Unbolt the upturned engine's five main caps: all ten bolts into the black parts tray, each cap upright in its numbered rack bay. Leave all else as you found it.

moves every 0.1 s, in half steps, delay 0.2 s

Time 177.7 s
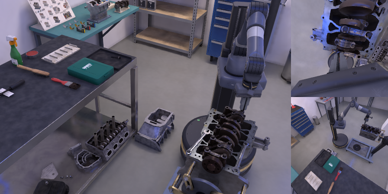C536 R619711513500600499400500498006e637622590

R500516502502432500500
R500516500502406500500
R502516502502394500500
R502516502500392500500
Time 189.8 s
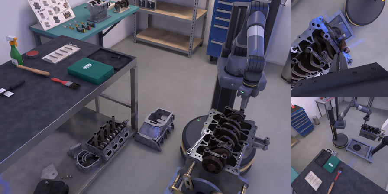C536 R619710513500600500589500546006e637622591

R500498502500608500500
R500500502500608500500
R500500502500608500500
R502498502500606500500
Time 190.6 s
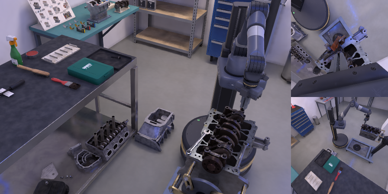C536 R619710513500600500542500409006e637622591

R500498502500608500500
R500498502498608500500
R500500502498606500500
R499498504500606500500
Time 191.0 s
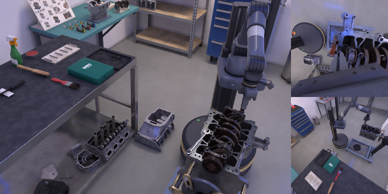C536 R619710513500600500473500404006e638622591

R500498502500608498500
R500498502498608500500
R500500502500608500500
R500500502500598500500
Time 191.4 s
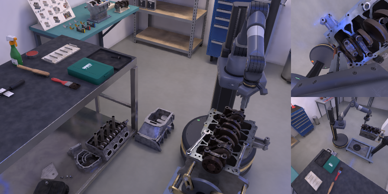C536 R619710513500600500412500452006e637622591

R500504502500562500500
R500508502
R500512502500504500500
R500514502
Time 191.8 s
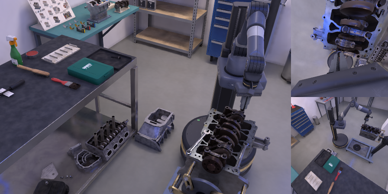C536 R619711513500600500400500498006e637622590

R500516502
hold
hold
R500516502500482500500
R500516502500462500500
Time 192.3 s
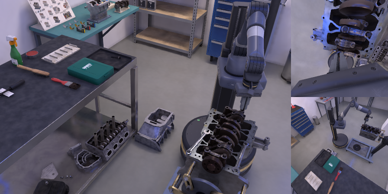C536 R619711513500600499400500498006e637622590

R500516502502434500500
R500516502502408500500
R500516502502392500500
R500516502502390500500
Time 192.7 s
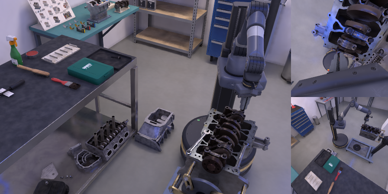C536 R619711513500600499407499463006e637622590

R500516502502390500500
R502516502500392500500
R502516502500392500500
R502516502502388500500
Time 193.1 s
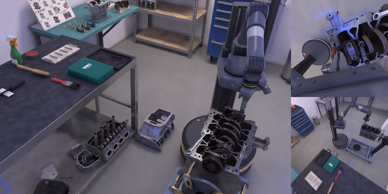C536 R618711513500600499461499408006e637622590

R502516502502390500500
R504516503502390500500
R503516504502390500500
R503516504502390498500
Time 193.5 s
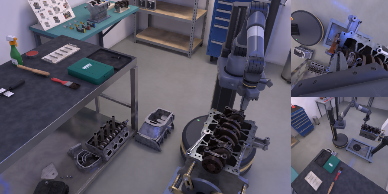C536 R618711513499600499540499408005e637622590

R503516504502390498500
R501516504502390500500
R501516506502390500500
R501516506502392500500
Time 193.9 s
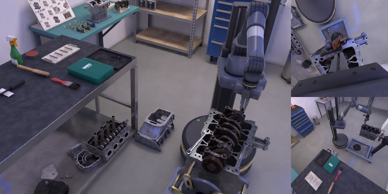C536 R618710513500600499594500465005e637622590

R501516506504390501500
R501516506504390501500
R499516506502392500500
R499516506502390500500
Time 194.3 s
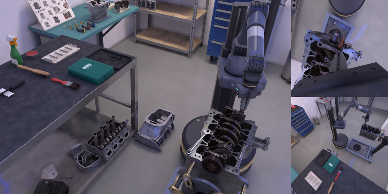C536 R619710513500600499590501543005e637622590

R499516506502392500500
R499516506502392500500
R497516506502390502500
R497516506502388502500
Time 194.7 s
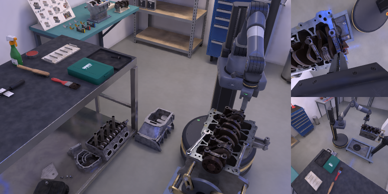C536 R619710513500600499523501597005e637622590

R497516504502390500500
R497516504502392500500
R497516504500392500500
R497516504500396500500
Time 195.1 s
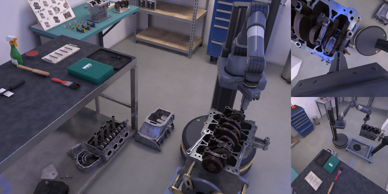C536 R619710513500600500454500589005e637622590

R498516502502434500500
R498516502502476500500
hold
hold
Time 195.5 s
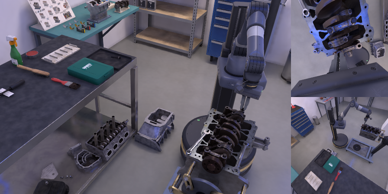C536 R619710513500600500413500549005e637622590

R498504502
R498494502500502500500
R498492502500514500500
R498492502500534500500
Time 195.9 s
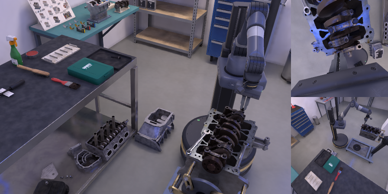C536 R619710513500600500413500550006e637622590

R500498502500564500500
R500500502500590500500
R500498502500604500500
R500498502500608500500
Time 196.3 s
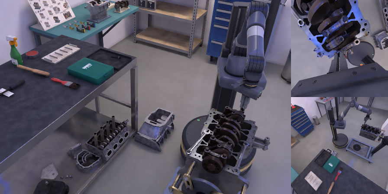C536 R618709513500600500451500587006e637622591

R500498502500610500500
R500500502500608500500
R500500502500608500500
R500500502500606500500
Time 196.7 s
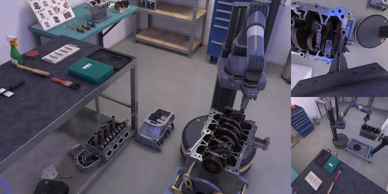C536 R618709513500600500529500596006e637622591

R500498502500608500500
R502498502500606500500
R502498502500608500500
R500500502500606500500
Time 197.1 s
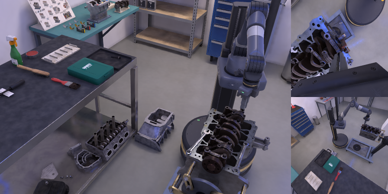C536 R619709513500600500584500554006e637622591

R500500502500608500500
R500500502500608500500
R499498504498606500500
R499498504498608500500
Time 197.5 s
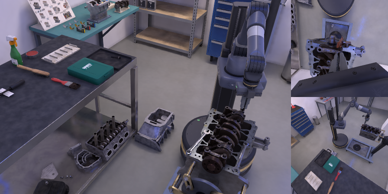C536 R619709513500600500598500478006e637622590

R500498502500608500500
R500500502500608498500
R500500502500606500500
R500498502500606500500
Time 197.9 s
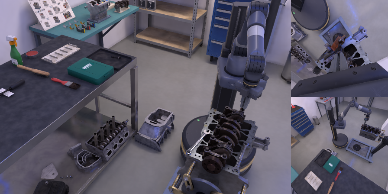C536 R619709513500600500543500410006e637622591

R500498502498608500500
R500498502498608500500
R500498502500606500500
R500500502500608500500
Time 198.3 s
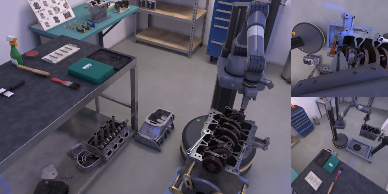C536 R619709513500600500474500403006e637622591

R500500502500608500500
R500498502500606500500
R500498502498606500500
R500500502498600500500
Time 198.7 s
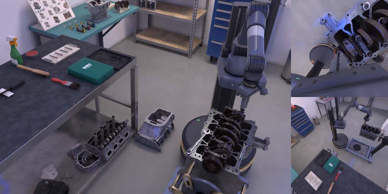C536 R619709513500600500413500451006e637622591

R500504502500564500500
R500508502
R500512502
R500514502
